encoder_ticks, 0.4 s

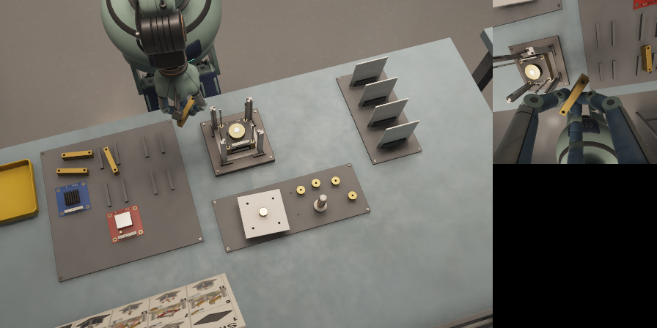R joints 6 1 129 5 40 122, 340 -24 152, 4 4 -100, -66 -75 -5, 7, tips 0 -16 147, 6 7 144, -6 7 144. Torso joints 280. Base. Camera 934 -64 1136, -39 12 -91, 29 96 0
2112,2064,3515,2102,2504,3440,7,0,-16,147,6,7,144,-6,7,144,280,0,0,2048

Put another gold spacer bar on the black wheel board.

1977,2107,3436,2110,2549,3268,0,0,-5,142,-1,0,139,2,-2,138,280,0,0,2048
